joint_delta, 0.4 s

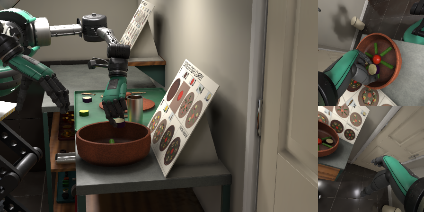R joints 73 128 -52 136 103 -55 17, 340 -400 247, 1 0 -100, 100 0 1, 96, tips 15 -12 123, 21 106 124, 4 106 125, -13 107 122, -28 104 102. L joints 102 27 -99 98 101 -57 -44, 464 -33 103, 24 14 -96, 27 94 21, 23, tips 15 -20 124, 16 -71 126, 7 -45 63, -10 -43 56, -22 -42 50. Torso joints 240. Base. Camera 736 -1566 582, -9 96 -27, 100 9 0

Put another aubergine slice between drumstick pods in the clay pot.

R503501506498506495498500t500500500i500500500 L494507476495499524481485t501488498i501511497m500500500r500500500l500500500 T497 B500500500
